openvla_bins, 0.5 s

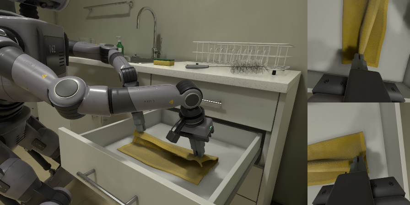R 140 151 632, 25 83 51, 80 11 -59, 4. L -49 99 789, 23 97 3, -62 17 -77, 3. Camera 998, 5 -96 -26

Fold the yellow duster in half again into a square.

138 108 136 132 126 129 17 141 100 136 140 124 125 1
